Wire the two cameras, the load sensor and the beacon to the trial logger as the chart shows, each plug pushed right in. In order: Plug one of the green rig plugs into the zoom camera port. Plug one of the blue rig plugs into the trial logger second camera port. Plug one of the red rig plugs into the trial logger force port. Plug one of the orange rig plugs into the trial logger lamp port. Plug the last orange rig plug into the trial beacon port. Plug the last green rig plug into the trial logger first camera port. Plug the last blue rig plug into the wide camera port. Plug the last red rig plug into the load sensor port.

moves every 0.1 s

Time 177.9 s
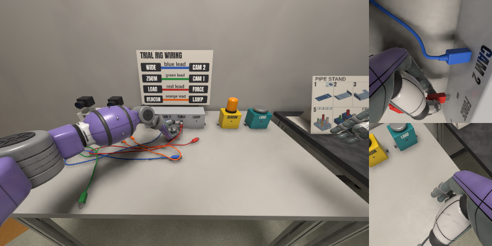C532 R588537304434575505562550560096t515488623i521606624m504606625r487607622e627531227 L496586383581512558510401506001t516466624i517446625m507454562r490457556e423547293

hold
hold
hold
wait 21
L500499504498499499500
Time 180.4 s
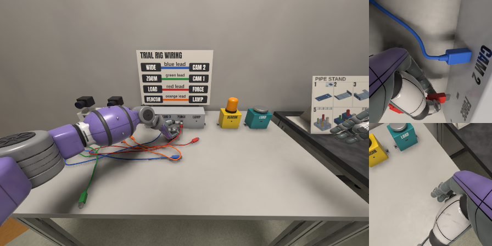C532 R588537304434575505562550560096t515488623i521606624m504606625r487607622e627531227 L496586383581512558510401506001t515466624i517446625m507454562r490457556e423547293

L500499508497499497500
L501499507
L500500505499500499500
L500500504
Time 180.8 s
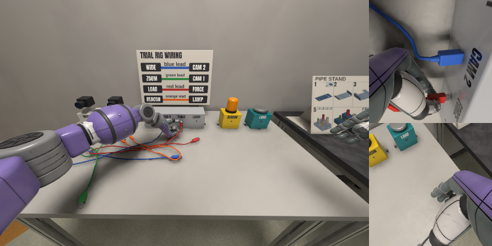C532 R588537304434575505562550560096t515488623i521606624m504606625r487607622e627531227 L496586386581511558507401509001t515466624i517446625m507454562r490457556e426548294

L500500504
L501500504500498500500
L501500503500497500500
L501500502t501489497i502512496
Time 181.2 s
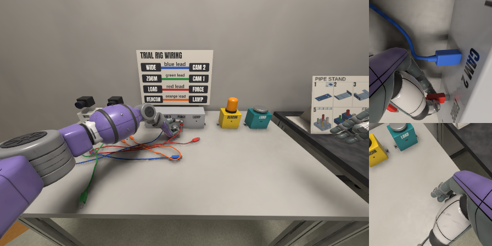C531 R588537304434575505562550560096t515488623i521606624m504606625r487607622e627531227 L496586387579511560507401509001t515466624i516446625m507454562r490457556e428548294

Lt501487496i502514495
Lt502485495i503516493
Lt503482494i504519492
Lt503480493i504520491
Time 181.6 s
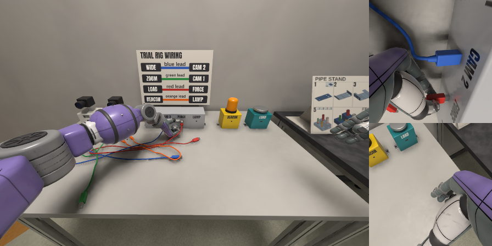C532 R588537304434575505562550560096t515488623i521606624m504606625r487607622e627531227 L496586387579512560507401509000t514466624i516446625m507454562r490457556e428548294

Lt503478492i504522490
hold
hold
Li504523489
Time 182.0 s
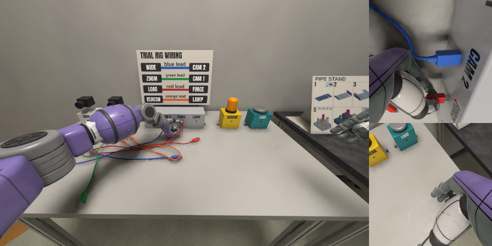C531 R588537304434575505562550560096t515488623i521606624m504606625r487607622e627531227 L496586387579512560507401509000t514465624i517446626m507454562r490457556e428548294

hold
hold
L500497503t504474490i505527487
L501496505t505469486i506532483
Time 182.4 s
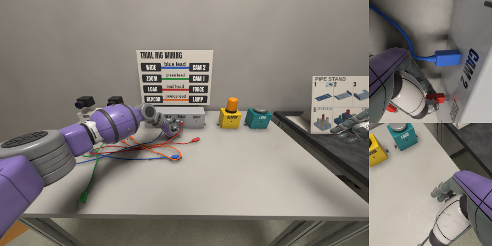C531 R588537304434575505562550560096t515488623i521606624m504606625r487607622e627531227 L496586387579512560507401510000t513464624i516446626m507454562r490457556e428548294

L501496507t506469485i507533481
L501495507501499500500t506469485i507535480
L501495508
L501494509
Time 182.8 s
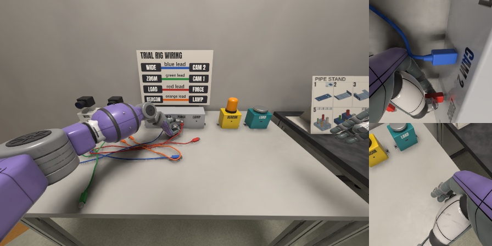C531 R588537304434575505562550560096t515488623i521606624m504606625r487607622e627531228 L497586389579512560508401510000t513462623i516445626m507454562r490457556e430548295

L501494510
L501494510
L501494510
L501494510
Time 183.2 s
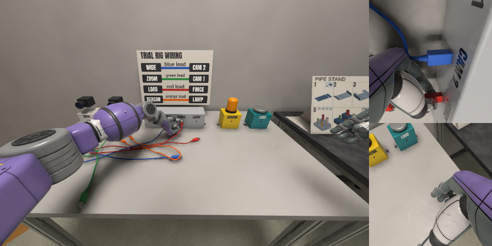C531 R588537304434575505562550560096t515488623i521606624m504606625r487607622e627531228 L496585390579513560508401510000t512462623i516444626m507454562r490457556e432548296

hold
hold
hold
hold
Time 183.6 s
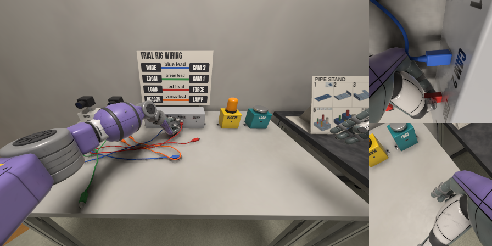C531 R588537304434575505562550560096t515488623i521606624m504606625r487607622e627531228 L496585391579512560507401511000t511461623i516444626m507454562r490457556e432548296

hold
hold
L501497502
L500499497t506477491i506529487
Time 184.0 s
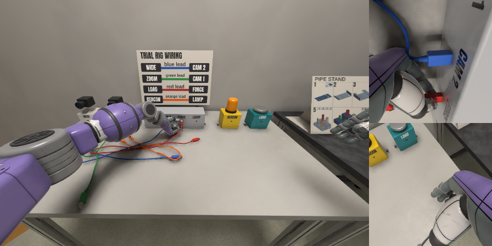C531 R588537304434575505562550560096t515488623i521606624m504606625r487607622e627531228 L496585390579512560507401510000t511462623i516444626m507454562r490457556e431548296

L501500497t501492498i501510497
L501500499t499500500i500499500
Lt499500499i500499500
L500499499t499501499i500498499
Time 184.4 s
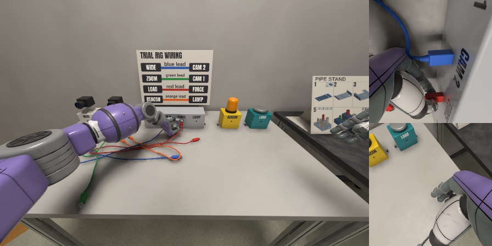C532 R588537304434575505562550560096t515488623i521606624m504606625r487607622e627531227 L496585389579511561507401509001t512464623i516442627m507454562r490457556e430548295

L499499499t499501499i500498499
L496499498t500505500i499494499m500500502r500501502e495495500
L492498495t502508501i499491499m500503504r500502506
L487496492t503506501i499494499m500501504r500501506
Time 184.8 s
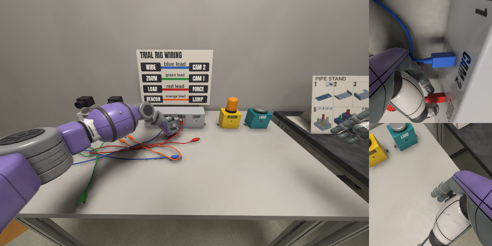C532 R588537304434575505562550560096t515488623i521606624m504606625r487607622e627531227 L494584388579511561507401509010t512470623i515435625m507456565r490459560e427546294

L482495489t503502501i500499500m500501507r500501506
L480492485t502500501m500500505r500501504
L486483476m500500503r500501503
L493473467500501501500m499500502
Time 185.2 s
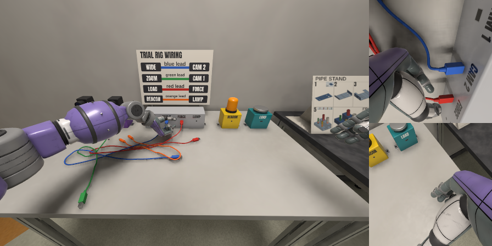C532 R588537304434575505562550560096t515488623i521606624m504606625r487607622e627530227 L488580381579511561507401509011t515471624i515435626m507456570r490460565e416544290

L495470466499504504500m499500502r500500501
L490472467498508507500m500500502
L481474467498512511500m500500502
L473474464499514513500m500500502e476478481
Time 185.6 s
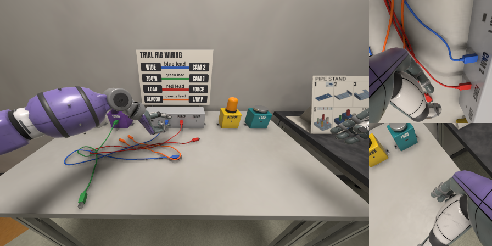C532 R588537304434575505562550560096t515488623i521606624m504606625r487607622e627530227 L482568365583522551521403509010t515471624i515435626m506457573r490460566e405536283

L466475463500515515500e476478479
L462477463501516515500e475482475
L460478464502516515500
L460479465502516515500
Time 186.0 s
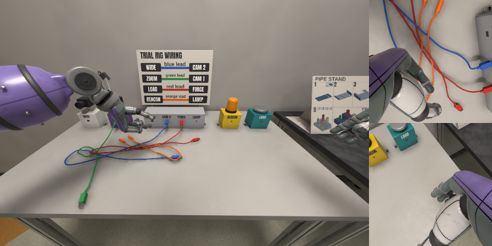C532 R588538304434575505562550560096t515488623i521606624m504606625r487607622e627531227 L468560351586537536539408501010t515471624i515435626m506457574r490460566e394528273

L460480465503516515500
L460480465505516514500
L460480465506516514500
L460480465506516514500
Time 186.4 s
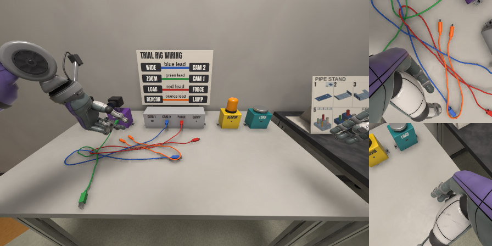C532 R588538304434575505562550560096t515488623i521606624m504606625r487607622e627531227 L449552333581555519558420482010t515471624i515435626m506457574r490460566e386525261

L459480464507516513500
L459480464508517512500
L460480464509517512500
L460480464510516512500
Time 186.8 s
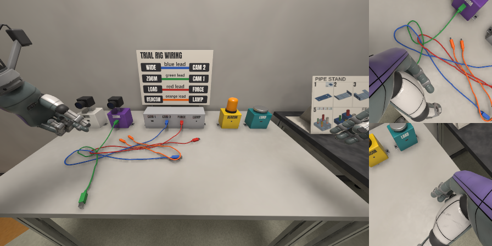C532 R588538304434575505562550560096t515488623i521606624m504606625r487607622e627531227 L431544318574567509564435459010t515471624i515435626m506457574r490460566e379526245

L463482467509515510500
L467485471508514508500
L475488478507511506500
L483492484505508504500
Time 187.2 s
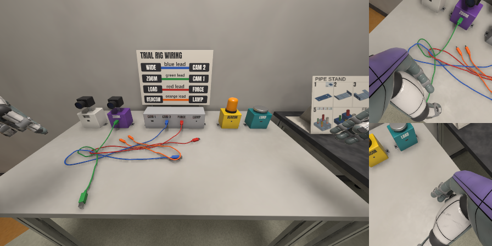C532 R588538304434575505562550560096t515488623i521606624m504606625r487607622e627531227 L419538306567574505562448441010t515471624i515435626m506457574r490460566e375529231

L491496491
L497498497501501501500
hold
hold
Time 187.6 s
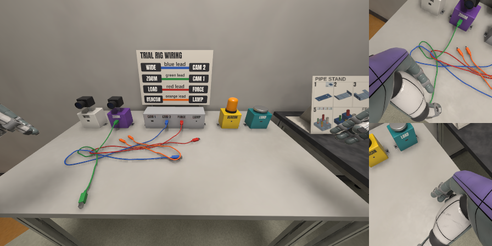C532 R588538304434575505562550560096t515488623i521606624m504606625r487607622e627531227 L417537305566575505561450439010t515471624i515435626m506457574r490460566e375530229

hold
Ri499500500m500493500r500499500
Ri497500500m500467494r500480501
Ri495500500m501445473r501448487
Rm502450457r502438457
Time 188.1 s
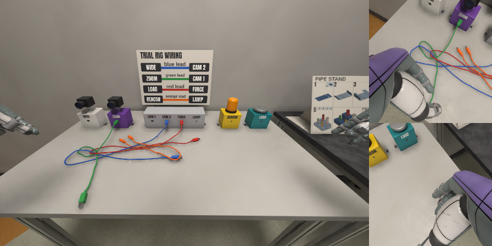C532 R588538304434575505562550560079t515488623i517605624m505559608r488566616e627531227 L417537305566575505561450439010t515471624i515435626m506457574r490460566e375530229

Ri497500500m502474462r502460448
Rr502488462
Rm500498493r501499487
Rm500499494r500500495
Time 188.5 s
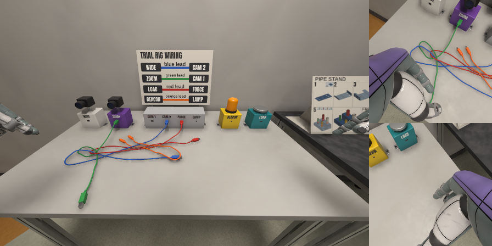C532 R588538304434575505562550560072t515488623i515605624m506544579r490540569e627531227 L417537305566575505561450439010t515471624i515435626m506457574r490460566e375530229

hold
B504504500
B510510500
B517518500
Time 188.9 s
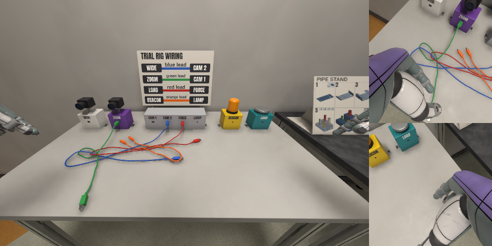C531 R588538304434575505562550560072t515488623i515605624m506543574r490540566e627531227 L417537305566575505561450439010t515471624i515435626m506457574r490460566e375530228

B524524500
B529530499
B533533499
B533534500
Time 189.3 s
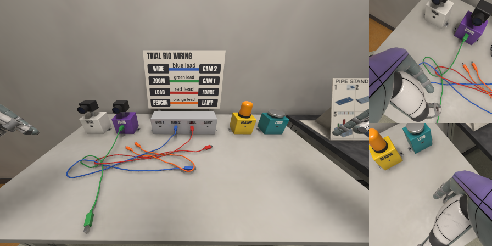C532 R588538304434575505562550560072t515488623i515605624m506543574r490540566e629531225 L417537305566575505561450439010t515471624i515435626m506457574r490460566e377530227

B532533500
B530530500
B527527499
B522522500
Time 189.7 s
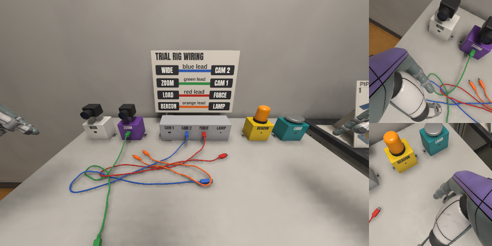C532 R588538304434575505562550560072t515488623i515605624m506543574r490540566e627531227 L417538305566575505561450439010t515471624i515435626m506457574r490460566e375530229

B516516500
B508508500
hold
hold
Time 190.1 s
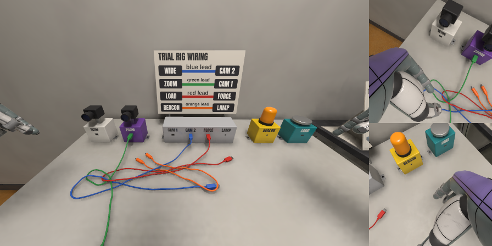C532 R588538304434575505562550560072t515488623i515605624m506543574r490540566e627530227 L417538305566575505561450439010t515471624i515435626m506457574r490460566e375530229

hold
hold
hold
hold
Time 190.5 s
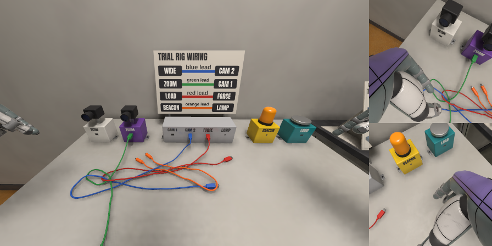C532 R588538304434575505562550560072t515488623i515605624m506543574r490540566e627531227 L417537305566575505561450439010t515471624i515435626m506457574r490460566e375530229

R498501500i500496501
R488505503501499498500t500506501i500490501
R476511507501498497500t500511501i500485500
R463517510502498495500t500512501i500487495
